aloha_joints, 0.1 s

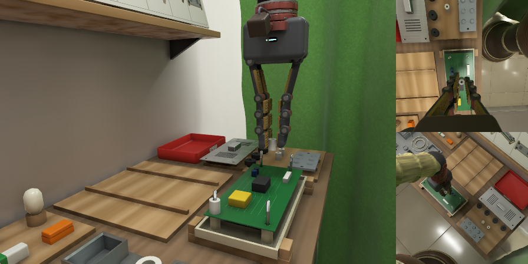R joints 21 10 37 98 1 36 106, 503 -181 942, 0 1 -100, -78 62 1, 13. Torso joints 255. Camera 705 248 1056, -16 -96 -22, -98 18 -3
[0.373, 0.168, 0.639, 1.705, 0.019, 0.635, 1.850, 0.10, 0.255]

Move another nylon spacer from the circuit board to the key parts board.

[0.478, 0.166, 0.640, 1.709, 0.000, 0.634, 1.761, 0.07, 0.255]
